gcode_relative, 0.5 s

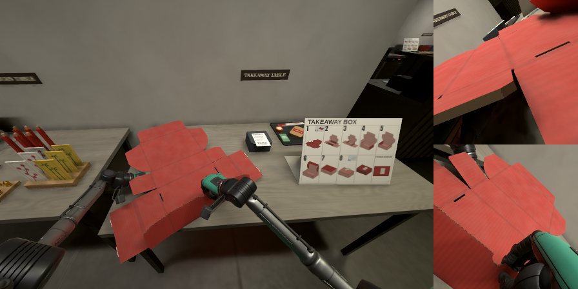R 450 -10 845, 15 8 -99, 82 54 16, 0, tips 15 47 120, 20 58 124, 4 58 125, -12 59 121, -28 64 110. L 578 223 746, 15 -29 -95, -46 83 -32, 30, tips 56 -104 75, 27 -143 97, 4 -153 102, -18 -145 97, -40 -124 85. Base. Head -5 35. Camera 118 -7 1367, 77 -7 -63, -9 -100 1

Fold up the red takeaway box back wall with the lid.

T1 G91 G1 X-9.6 Y-8.5 Z7.0 A0.0 B1.4 C-1.5 S0.0
T1 M100 (thumb) -0.9 -5.3 2.4
T1 M100 (index) 0.0 3.8 1.5
T1 M100 (middle) 0.6 2.3 0.2
T1 M100 (ring) 0.0 0.1 0.5
T2 G91 G1 X0.0 Y0.0 Z0.0 A0.0 B0.0 C0.0 S30.1
